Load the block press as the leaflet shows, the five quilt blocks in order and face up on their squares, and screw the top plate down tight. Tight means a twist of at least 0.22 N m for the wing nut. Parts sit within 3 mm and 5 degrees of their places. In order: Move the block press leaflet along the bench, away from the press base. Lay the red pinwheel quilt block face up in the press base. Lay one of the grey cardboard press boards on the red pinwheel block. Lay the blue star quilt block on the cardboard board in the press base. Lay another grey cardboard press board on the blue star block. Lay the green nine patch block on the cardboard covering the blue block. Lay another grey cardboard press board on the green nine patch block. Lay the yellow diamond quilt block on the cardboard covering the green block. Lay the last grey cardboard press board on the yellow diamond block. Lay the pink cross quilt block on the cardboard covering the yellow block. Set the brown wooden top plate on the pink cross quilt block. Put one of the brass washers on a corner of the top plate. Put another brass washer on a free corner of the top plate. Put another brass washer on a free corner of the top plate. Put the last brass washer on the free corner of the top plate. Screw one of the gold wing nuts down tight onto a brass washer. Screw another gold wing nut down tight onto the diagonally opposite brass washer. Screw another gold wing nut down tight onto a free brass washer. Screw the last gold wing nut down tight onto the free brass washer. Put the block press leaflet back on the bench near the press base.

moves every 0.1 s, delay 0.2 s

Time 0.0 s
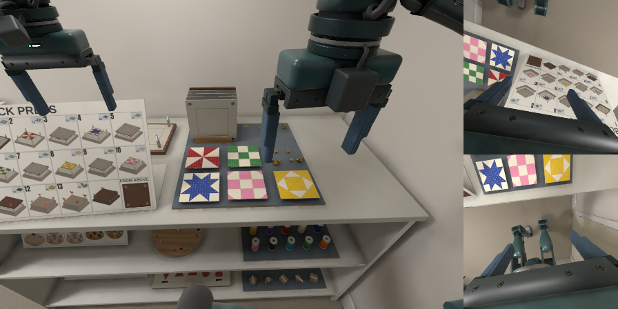C539 R524545304501600500599499514110e593516302 L423545337501600500401501485110e388513275 E491539

hold
E500510
E500536
E500568
E500592
E500598
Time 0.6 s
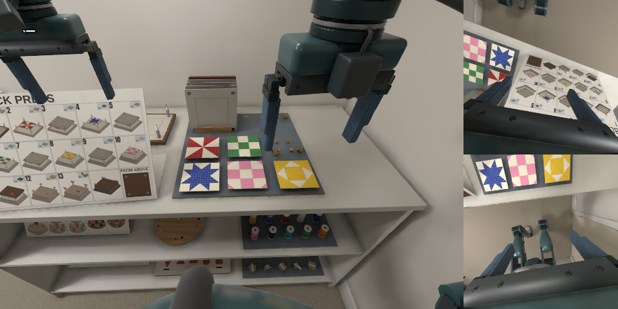C543 R524543305501600500599499514110e593514303 L423543338501600500401501485110e388512276 E491544

E500581
E500550
hold
hold
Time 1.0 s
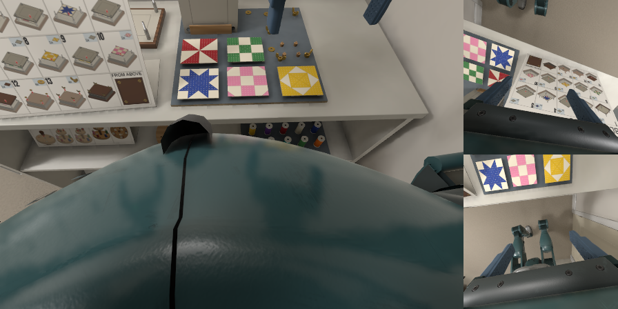C565 R524535312501600500599499514110e593507309 L423536345501600500401501485110e388504283 E491566

hold
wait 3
E501496
E507476
E515446
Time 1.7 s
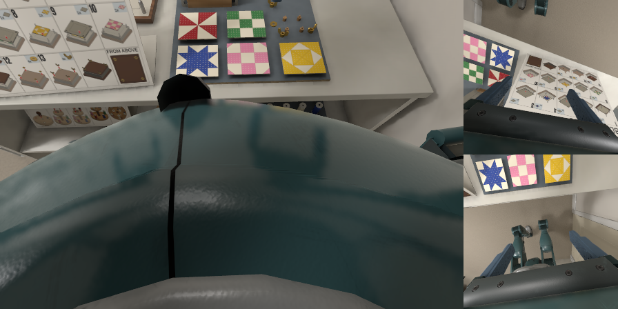C568 R524534313501600500599499514110e593506310 L423535346501600500401501485110e388503284 E491569

E523415
E528399
E526404
E519430
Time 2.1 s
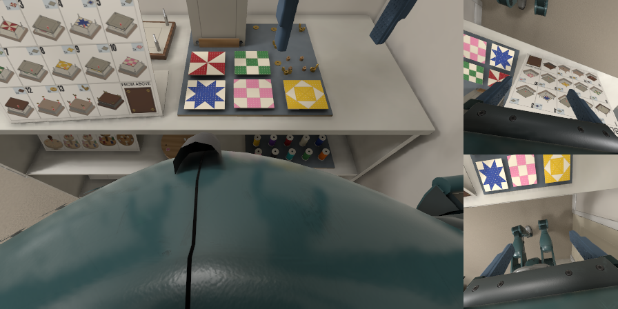C558 R528538308501600500600499510110e597509302 L429538346501600500401501490110e390506285 E494558

hold
hold
hold
hold
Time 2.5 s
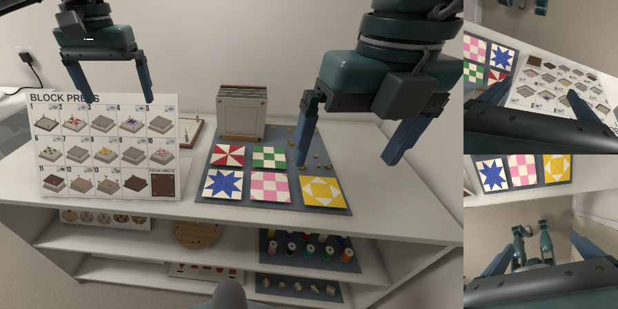C538 R535545300501600500600499500110e603516287 L440545347501600500400501499110e396514290 E500539

hold
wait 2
B501502500
B504506499
B508513497
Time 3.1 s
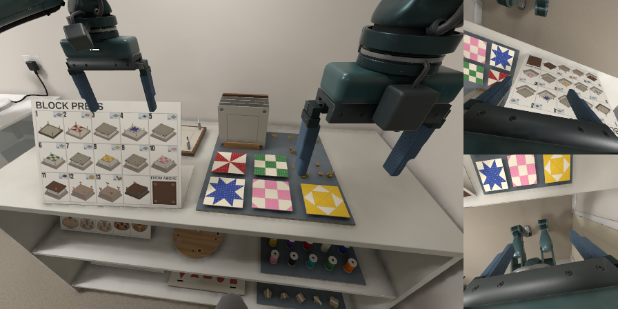C537 R535545299501600500600499500110e603517286 L440546347501600500400501499110e396514290 E500538

B512519495
B515524494
B517529493
B519532492
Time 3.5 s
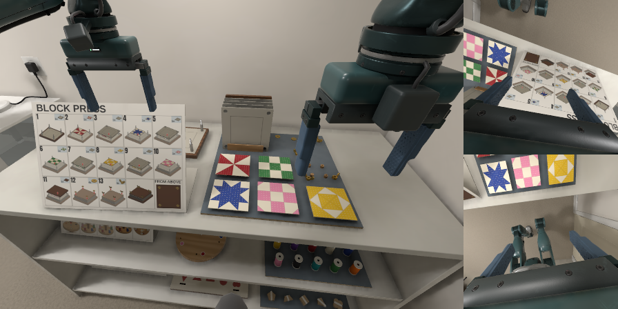C537 R535545299501600500600499500110e605517286 L440546347501600500400501499110e397514289 E500538

B521534492
B522535492
B522535492
B521533492
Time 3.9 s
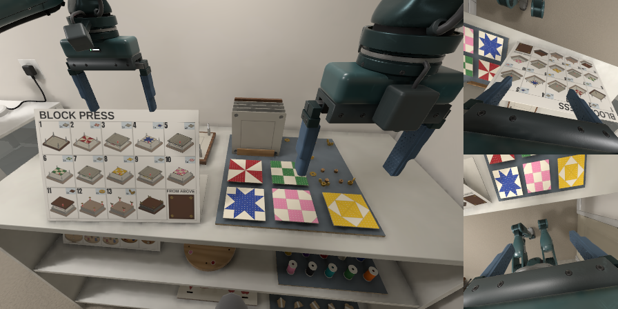C537 R535545299501600500600499500110e605517285 L440546347501600500400501499110e398514289 E500538

B519530493
B516526494
B513522495
B510517496
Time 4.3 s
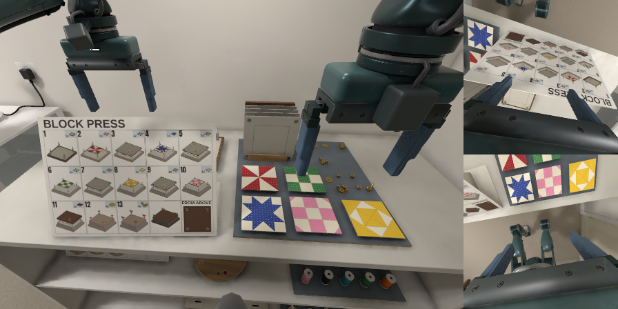C537 R535545299501600499600499500110e605517285 L440546347501600500400501499110e397514289 E500538

B507511497
hold
hold
B500500500
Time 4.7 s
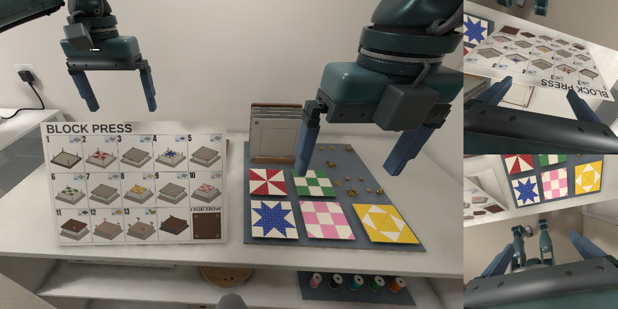C537 R535545299501600499600499500110e604517286 L440546347501600500400501499110e396514290 E500538

B501502500
B502503499
B502504499
B503505499
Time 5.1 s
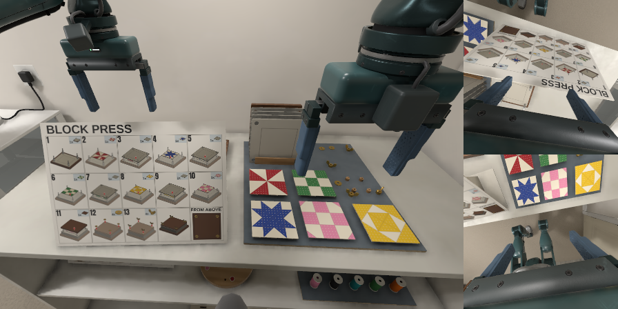C537 R535545299501600500600499500110e604517286 L440546347501600500400501499110e396514290 E500538

B503505499
B504506499
B504506498
B504507498
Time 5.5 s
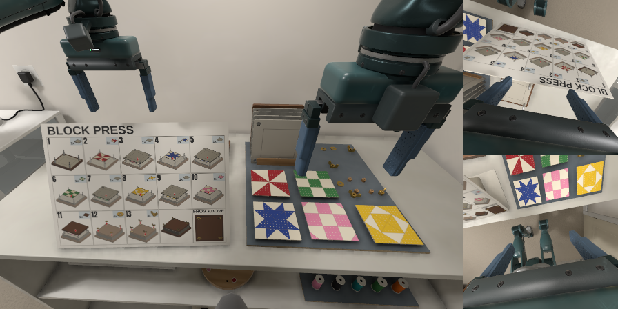C537 R535545299501600500600499500110e604517286 L440546347501600500400501499110e396514290 E500538

B504507498
B505508498
B505508498
B505509498
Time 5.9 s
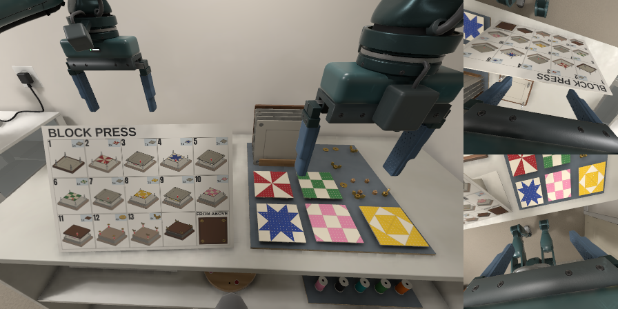C537 R535545299501600500600499500110e604517286 L440546347501600500400501499110e396514290 E500538

B505509498
B506509498
B506509498
B506509498
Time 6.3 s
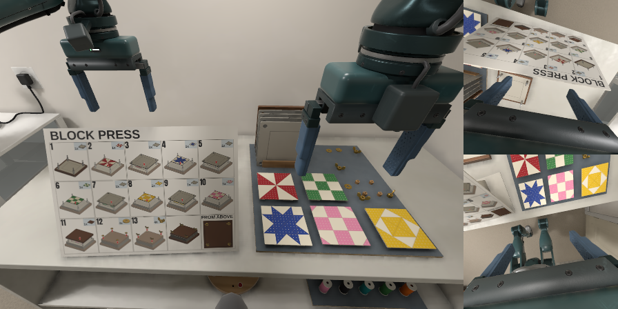C537 R535545299501600500600499500110e604517286 L440546347501600500400501499110e396514290 E500538

B505509498
B505509498
B506509498
B506509498
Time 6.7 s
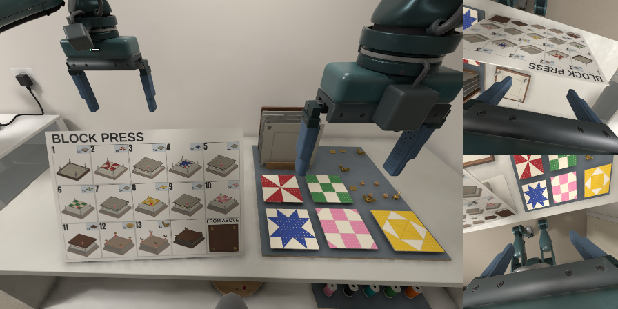C537 R535545299501600500600499500110e604517286 L440546347501600500400501499110e396514290 E500538

B505509498
B505509498
B505508498
B504507498
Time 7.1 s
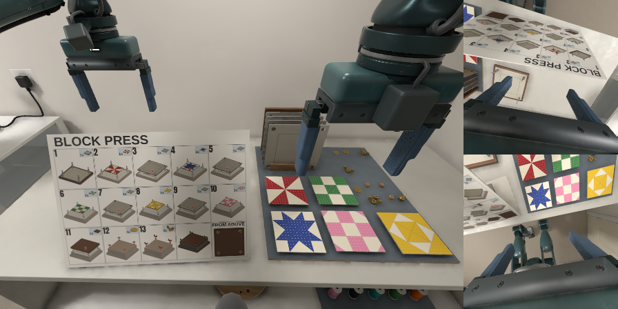C537 R535545299501600500600499500110e604517286 L440546347501600500400501499110e396514290 E500538

B504506498
B504506499
B503506499
B503505499
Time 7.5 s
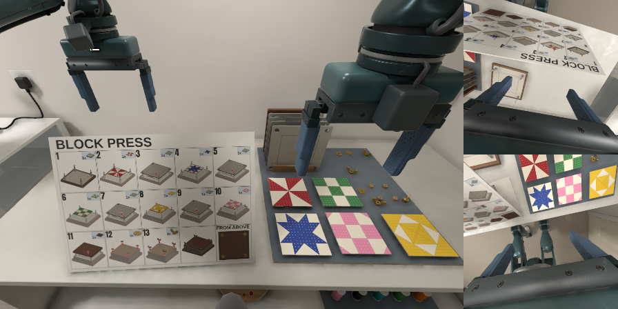C537 R535545299501600500600499500110e604517286 L440546347501600500400501499110e396514290 E500538

B503504499
B502503499
B501503499
hold
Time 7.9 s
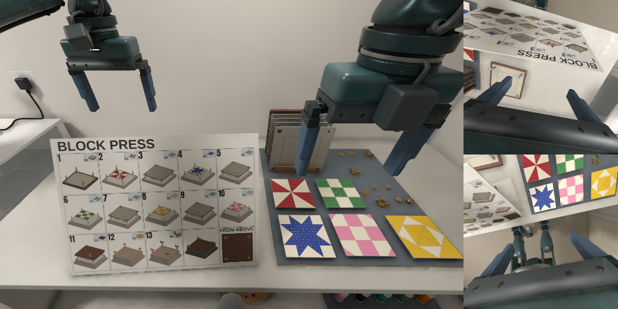C537 R535545299501600500600499500110e604517286 L440546347501600500400501499110e396514290 E500538

hold
hold
hold
hold
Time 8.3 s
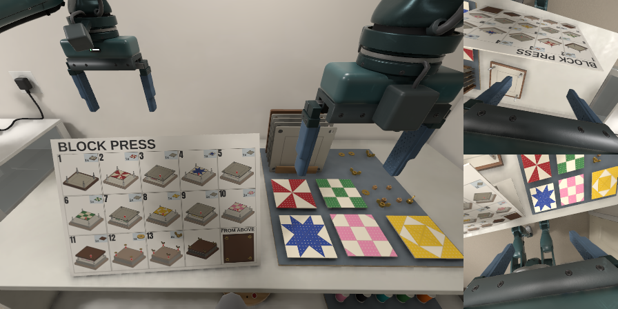C537 R535545299501600500600499500110e603517286 L440546347501600500400501499110e396514290 E500538

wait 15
L500500500500498500460
L501501499499496501460e502494499
L502501499498493502460
L503500499497491503460e507491501
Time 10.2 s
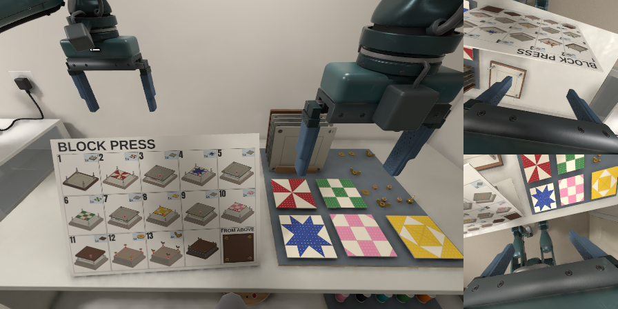C537 R535545299501600500600499500110e603517286 L440546347501600500400501497106e396514290 E500538

L503501498496488503460e509489500
L504501497496486503467e510487500
L503500498496485504500
L504500498497485504500e511491502
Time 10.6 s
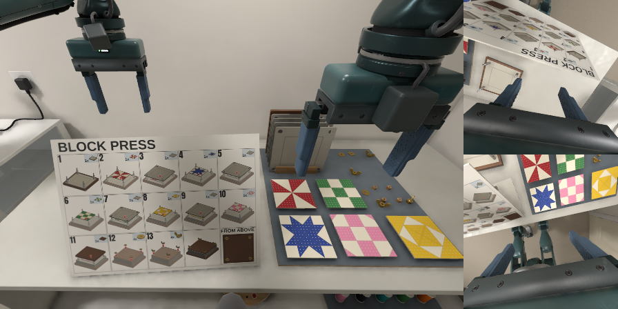C537 R535545299501600499600499500110e603517286 L441547346497600495402496482070e399510291 E500538

L504502498496485504500e511490501
L504501498496485504500
L504500497496486503500e512492501
L504501497496486503500e512491500
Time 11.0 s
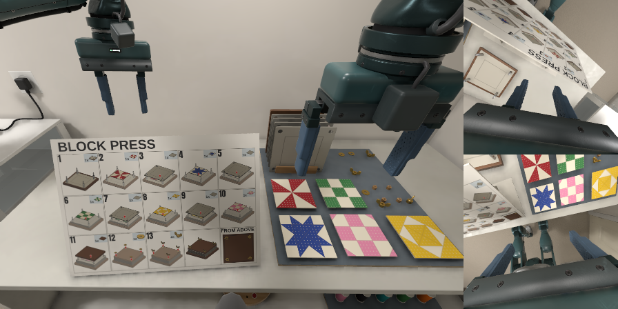C537 R535545299501600500600499500110e603517286 L443547345493599488409489461051e404506291 E500538

L504500498496486504500
L504501498496485504500
L505502498496485504500
L506502497496485504500
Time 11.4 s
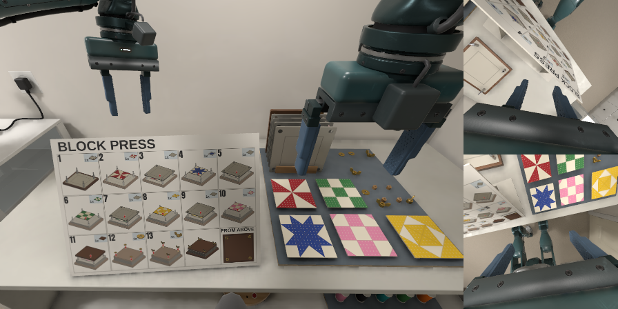C537 R535545299501600500600499500110e603517286 L445547344491598480420481444051e409503292 E500538

L505502497496485504500
L504501498496486503500
L505501498496486503500
L505501498496485504500
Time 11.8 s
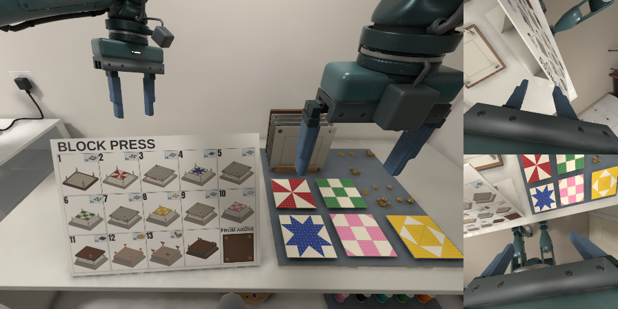C537 R535545299501600500600499500110e603517286 L447548343491596472436473428051e413503294 E500538

L505501498496485504500e509498502
L505501497497486504500
L505500497497486504500
L505500498496485504500
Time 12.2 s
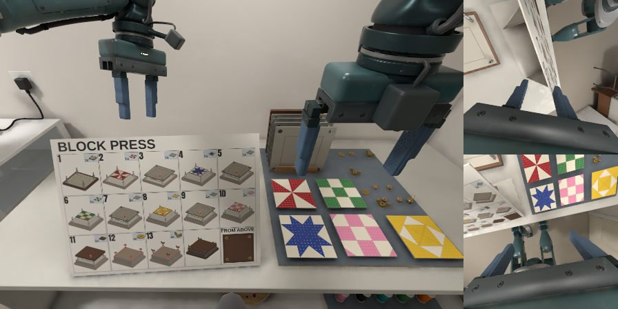C537 R535545299501600500600499500110e603517286 L449548342492593465454465418051e416504296 E500538

L505500498496485503500
L505501498496486503500
L506501498496486503500e508499501
L506501498496485504500
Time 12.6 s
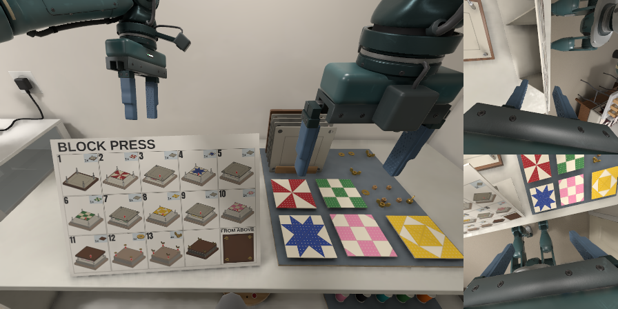C537 R535545299501600500600499500110e603517286 L451548340496591459475459412051e419504297 E500538

L505501497496486504500
L504503497496487503500
L504506496497490502500e499499499
L503508495499493502500
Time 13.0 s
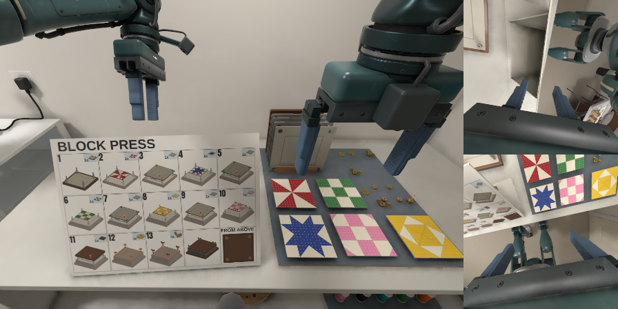C537 R535545299501600500600499500110e603517286 L453548339500588452497453412051e421504298 E500538

L502511493
L500514493500499500500
L499515493
L500515492
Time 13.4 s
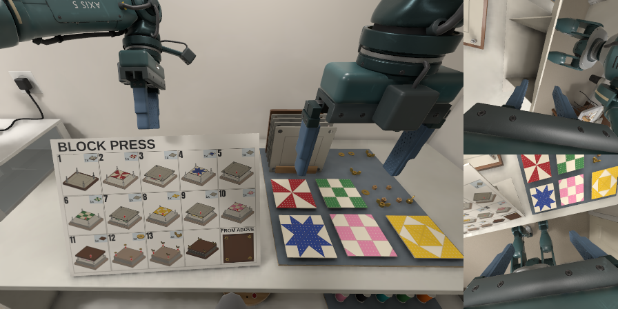C537 R535545299501600500600499500110e603517286 L455553337502587451505451413051e420504297 E500538

L501516491
L501516492
L501513493
L500511494
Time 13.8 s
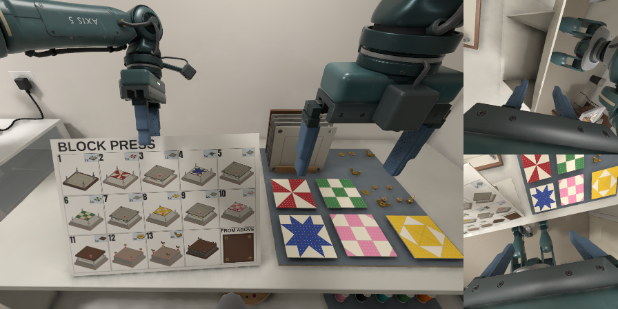C537 R535545299501600500600499500110e603517286 L455560333502587451505451413051e416505296 E500538

L500508496
L500505497
hold
hold
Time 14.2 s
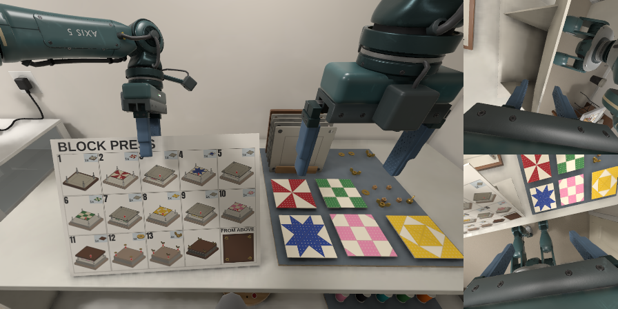C537 R535545299501600500600499500110e603517286 L455564331502587451505451413051e413506296 E500538

hold
L500500500500500500460
L500500500500500500460
L500500500500500500460
L500500500500500500460
hold
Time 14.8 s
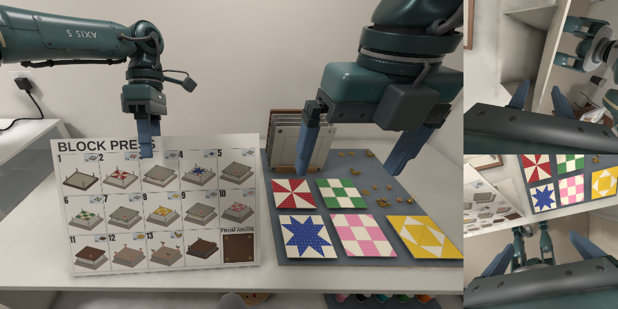C537 R535545299501600500600499500110e603517286 L455564331503587451505451413041e413506296 E500538

hold
hold
hold
hold
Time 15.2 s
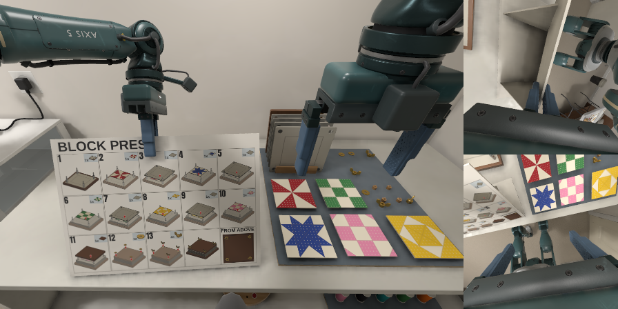C537 R535545299501600500600499500110e603517286 L455564331503587451505451413005e413506296 E500538

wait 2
L500498500
hold
L500497500
L500496500
